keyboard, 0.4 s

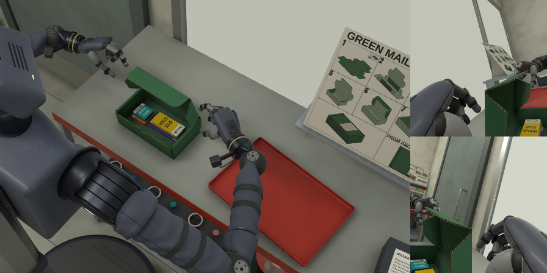R 0 1213 880, -58 63 53, -6 -67 74, 30, tips 15 16 125, 15 78 125, 6 43 74, -10 40 66, -21 40 60. L -259 1217 1078, 65 62 -44, -72 69 -9, 28, tips 15 -17 125, 15 -77 126, 6 -44 74, -10 -40 66, -21 -39 60. Base. Camera 1370, 0 83 56, 100 -1 0

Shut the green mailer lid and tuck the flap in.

R> d3 r5 w14 k9 e6 j6 x1 thumb 0 1 0 index 0 -1 0 L> d14 r6 w4 k8 q9 j9 thumb 0 1 0
